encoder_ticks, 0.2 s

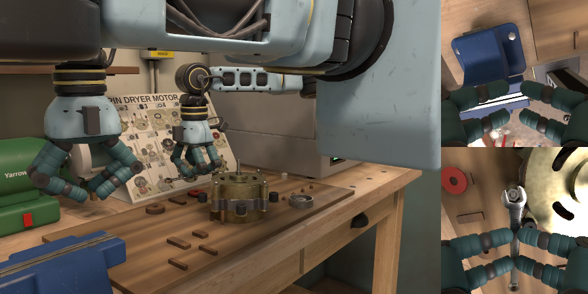R joints 76 16 -83 83 -103 91 75, 483 -15 91, 0 0 -100, -99 15 0, 3, tips 19 -9 108, 19 10 109, -19 8 109, -19 -9 109. L joints 94 100 -91 140 -88 92 -65, 304 339 163, 0 0 -100, -25 -97 0, 10, tips 19 13 109, 19 -13 109, -19 -13 109, -19 13 109. Torso joints 764. Base. Camera -135 573 318, 67 -72 -18, -74 -68 0
2918,2229,1101,2996,873,3088,2906,3,19,-9,108,19,10,109,-19,8,109,-19,-9,109,3121,3187,1011,3641,1045,3098,1310,10,19,13,109,19,-13,109,-19,-13,109,-19,13,109,764,0,0,2048

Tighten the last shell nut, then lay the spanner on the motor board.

2914,2227,1110,2972,865,3086,3018,0,19,-2,103,19,0,99,-19,0,103,-19,-2,104,3121,3188,1012,3642,1045,3098,1311,9,19,13,109,19,-13,110,-19,-12,108,-19,13,109,764,0,0,2048
